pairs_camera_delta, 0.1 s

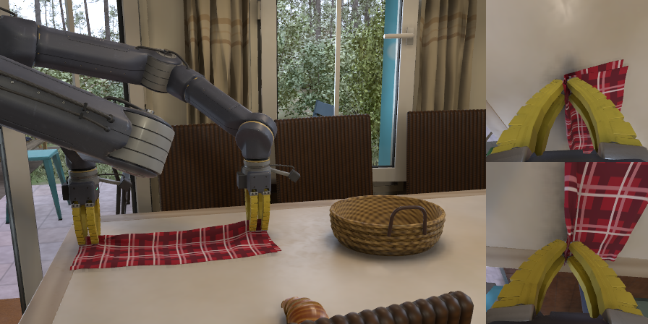R -366 188 1146, 2 98 22, 15 21 -97, 1. L 36 165 1206, 2 97 22, 15 22 -96, 1. Camera 1225, -2 -97 -22

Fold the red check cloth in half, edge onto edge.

R: position x=-2 y=+8 z=+17 rotation rx=+0.6 ry=+0.1 rz=-0.1 grip=-1 | L: position x=-2 y=+8 z=+17 rotation rx=+0.1 ry=+0.1 rz=-0.1 grip=-1
